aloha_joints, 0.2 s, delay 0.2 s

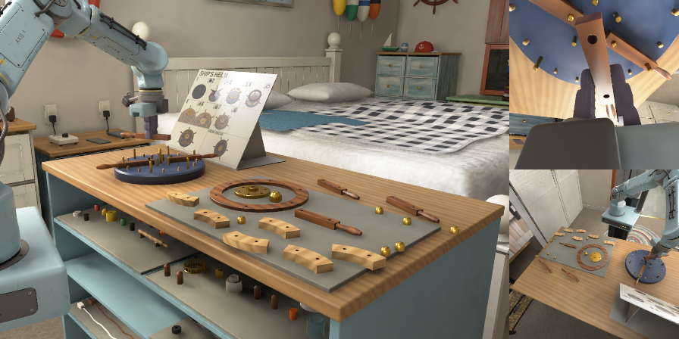R joints -63 53 -37 73 11 76 52, 509 433 108, 0 -1 -100, -77 -64 1, 17. Torso joints 505. Base. Camera 95 -767 332, 51 82 -25, 85 -53 1
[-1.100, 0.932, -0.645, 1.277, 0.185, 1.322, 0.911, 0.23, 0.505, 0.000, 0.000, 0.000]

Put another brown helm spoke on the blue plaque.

[-1.155, 1.034, -0.692, 1.159, 0.244, 1.372, 1.182, 0.00, 0.505, 0.000, 0.000, 0.000]
